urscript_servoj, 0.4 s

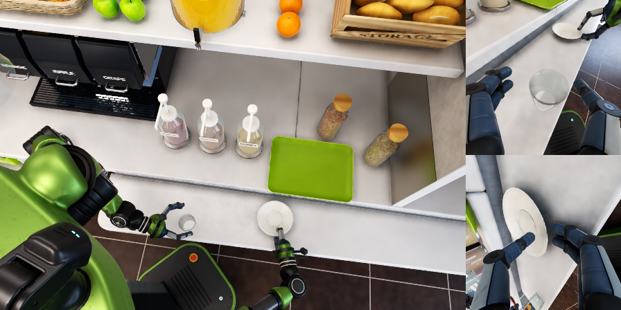R joints 8 -3 72 90 -67 71, 503 -89 28, 33 58 -74, -37 -65 -67, 26, tips 0 -22 146, 12 22 147, -12 21 147. L joints -78 -61 110 -134 -24 -105, 231 176 104, 83 -24 -50, -28 -96 0, 98, tips 0 58 146, 12 -57 147, -12 -57 147. Torso joints 775. Camera 233 -151 1402, 22 31 -92, 80 -60 -1
servoj([0.1375, -0.0474, 1.2511, 1.5712, -1.1680, 1.2332]) # right
rq_move(202) # right
set_thumb([0.000, -0.022, 0.146]) # right
set_index([0.012, 0.022, 0.147]) # right
set_middle([-0.012, 0.021, 0.147]) # right
servoj([-1.3693, -1.0702, 1.9276, -2.3431, -0.4161, -1.8410]) # left
rq_move(57) # left
set_thumb([0.000, 0.058, 0.146]) # left
set_index([0.012, -0.057, 0.147]) # left
set_middle([-0.012, -0.057, 0.147]) # left
set_torso([0.775])

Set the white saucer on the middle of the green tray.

servoj([0.0760, -0.0214, 1.2225, 1.5963, -1.1104, 1.2290]) # right
set_thumb([0.000, -0.022, 0.145]) # right
set_index([0.012, 0.021, 0.147]) # right
rq_move(56) # left
set_thumb([0.000, 0.059, 0.146]) # left
